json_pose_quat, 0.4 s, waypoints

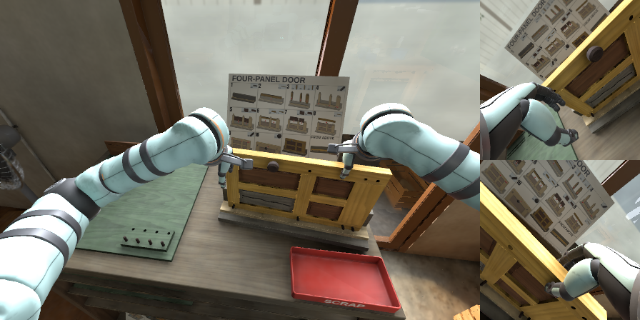R 567 -131 1094, 0 0 -100, 100 0 0, 17, tips 14 22 105, 20 51 105, 5 51 105. L 471 156 1100, -1 1 -100, -99 -11 0, 43, tips 12 -12 104, 20 -68 106, 5 -67 105. Base. Head 14 36. Camera 108 22 1459, 75 20 -63, 25 -97 -1
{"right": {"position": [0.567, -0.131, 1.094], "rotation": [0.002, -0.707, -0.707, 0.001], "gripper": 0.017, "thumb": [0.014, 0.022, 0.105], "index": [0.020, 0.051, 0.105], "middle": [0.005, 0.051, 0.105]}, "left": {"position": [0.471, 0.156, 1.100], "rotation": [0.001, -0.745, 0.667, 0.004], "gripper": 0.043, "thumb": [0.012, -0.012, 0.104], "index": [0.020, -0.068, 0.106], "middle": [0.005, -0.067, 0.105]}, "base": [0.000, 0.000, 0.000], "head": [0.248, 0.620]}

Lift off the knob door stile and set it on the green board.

{"right": {"rotation": [0.002, -0.707, -0.707, 0.000], "gripper": 0.002, "thumb": [0.016, 0.039, 0.099], "index": [0.019, 0.042, 0.102], "middle": [0.005, 0.044, 0.102]}, "left": {"position": [0.563, 0.096, 1.148], "rotation": [-0.003, -0.711, 0.703, 0.002], "thumb": [0.012, -0.012, 0.105], "index": [0.020, -0.067, 0.105]}}
